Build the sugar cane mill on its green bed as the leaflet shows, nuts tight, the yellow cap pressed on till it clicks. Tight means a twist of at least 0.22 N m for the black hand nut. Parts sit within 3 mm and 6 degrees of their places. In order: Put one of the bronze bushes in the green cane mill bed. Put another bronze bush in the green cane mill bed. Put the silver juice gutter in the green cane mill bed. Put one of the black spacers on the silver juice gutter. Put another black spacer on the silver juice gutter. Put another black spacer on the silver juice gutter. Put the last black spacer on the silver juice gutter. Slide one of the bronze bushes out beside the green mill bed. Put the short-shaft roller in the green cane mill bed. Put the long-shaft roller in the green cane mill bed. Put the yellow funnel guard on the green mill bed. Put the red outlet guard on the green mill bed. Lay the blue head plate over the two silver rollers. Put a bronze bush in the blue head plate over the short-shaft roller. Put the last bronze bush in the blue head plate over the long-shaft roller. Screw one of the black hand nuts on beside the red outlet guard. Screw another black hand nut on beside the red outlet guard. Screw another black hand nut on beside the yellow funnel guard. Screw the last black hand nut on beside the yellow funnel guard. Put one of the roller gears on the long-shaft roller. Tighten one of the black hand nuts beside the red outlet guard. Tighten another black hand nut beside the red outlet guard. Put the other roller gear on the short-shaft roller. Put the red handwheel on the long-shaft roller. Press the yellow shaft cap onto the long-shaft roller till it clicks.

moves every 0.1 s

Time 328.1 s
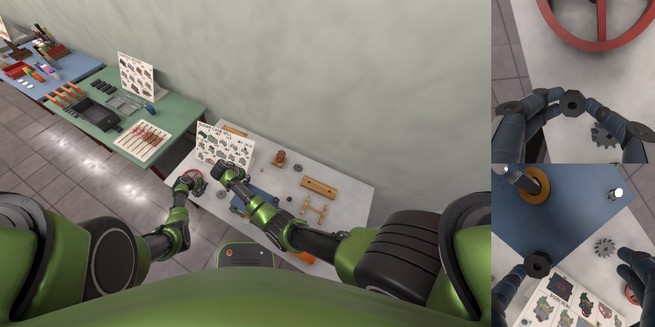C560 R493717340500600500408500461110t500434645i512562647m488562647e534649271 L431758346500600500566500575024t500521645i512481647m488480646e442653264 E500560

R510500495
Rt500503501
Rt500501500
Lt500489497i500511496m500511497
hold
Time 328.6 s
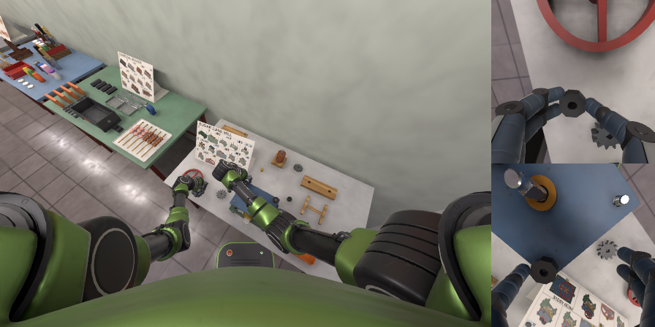C560 R495717340500600500407500462107t500437645i512562647m488562647e536650270 L432758346500600500566500575024t500521645i512482646m488480646e442653265 E500560

hold
R497499498
R493498496
R493499489
R496499482
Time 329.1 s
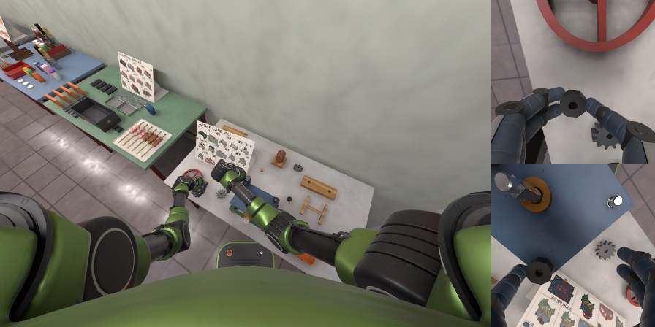C560 R493717339500600500407500462111t500434644i512562647m488562647e535650270 L432758346500600500566500575024t500522645i512482646m488480646e442653265 E500560

R494499478t500503501
R490499479
R484500485t500506502
R480499493t500507502
R478499505t500507502
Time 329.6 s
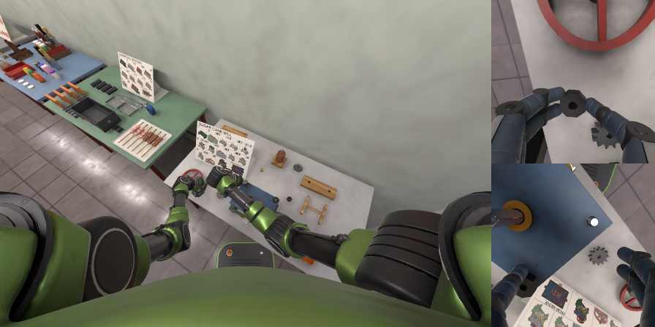C560 R488717333500600500407500463109t500436645i512562647m488562647e535650268 L431758346500600500566500575024t500522645i512482646m488480646e442653265 E500560

R480499514
R485499523t500504501
R492499528t500499500
R502500526t500496499
R511500520t500494499
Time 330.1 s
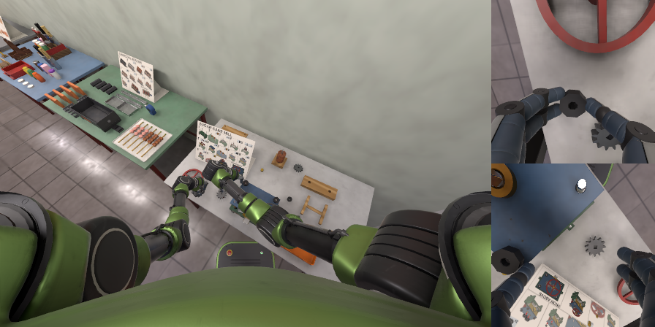C560 R484717341500600500407500462101t500443647i512562647m488562647e529646274 L432758346500600499566500575024t500522645i512482646m488480646e442653265 E500560

R518499511t500494499
R522499502t500493498
R522499492t500495498
R521500484t500494498
R517500476t500495499
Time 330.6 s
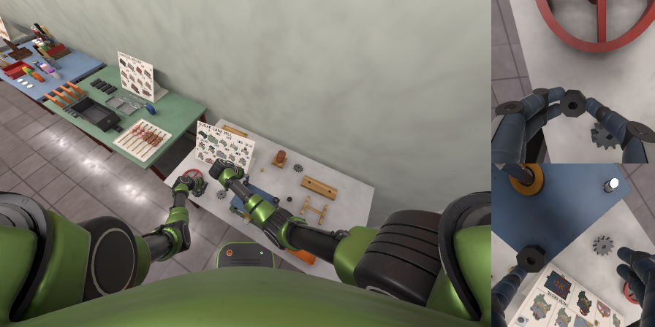C560 R492717341500600500408500461111t500433644i512562647m488562647e533648272 L432758346500600499566501575024t500522645i512482646m488480646e442653264 E500560

R510500471
R500500472t500503501
R491500476t500505501
R484500486t500505501
R480499495t500505501
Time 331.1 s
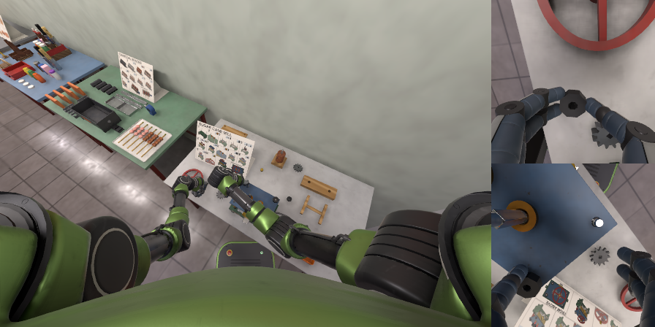C560 R490717333500600500407500462110t500435645i512562647m488562647e536651267 L431758346500600500566500575024t500522645i512482646m488480646e442653265 E500560

R480499506t500504501
R481499514t500504501
R485498523t500504501
R490498530t500501501
R502500528t500496500
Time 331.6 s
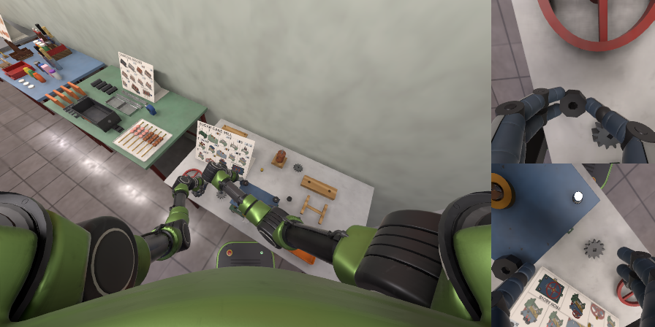C560 R484717339500600500407500463101t500443647i512562647m488562647e530647273 L432758347500600500566500575024t500522645i512482646m488480646e442653266 E500560

R511500522t500494499
R519500512t500493499
R522499502t500495499
R523499491
R521499484t500497499
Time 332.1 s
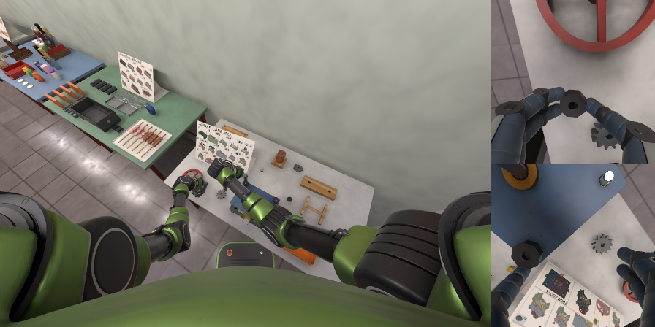C560 R489717343499600500408500462107t500437646i512562647m488562647e532647273 L432758346500600500566500575024t500522645i512482646m488480646e442653264 E500560

R516500476t500497499
R509500472
R499500472t500503500
R492500476t500505501
R485500485t500507501
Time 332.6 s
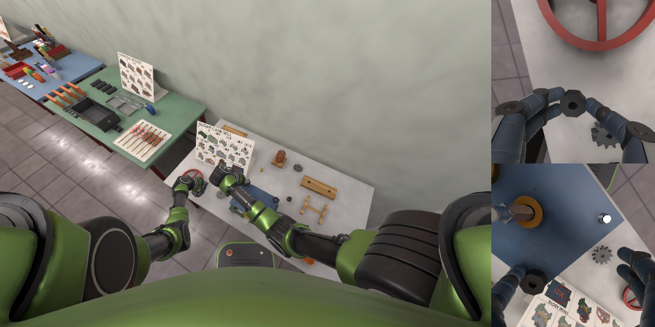C560 R491717334500600500407500462111t500433644i512562647m488562647e536651267 L431758346500600500566500575024t500522645i512482646m488480646e442653265 E500560

R480500494t500507501
R479500505t500506501
R480500514
R485499523
R492499528
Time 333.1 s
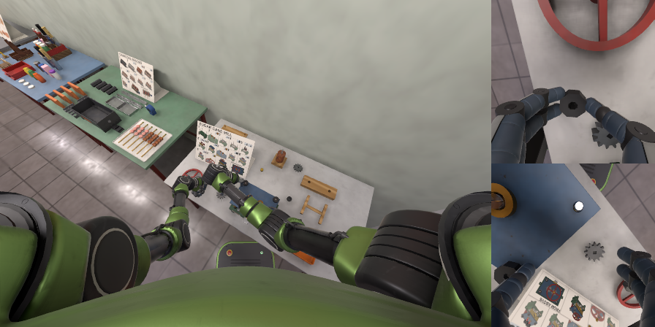C560 R484718337500600500407500463101t500444646i512562647m488562647e531648272 L432758347500600500566500575024t500522645i512482646m488480646e442653266 E500560

R502499526t500495500
R510499521t500494500
R518499512t500493499 Li500509497
R522499502t500494499
R524500492t500494499
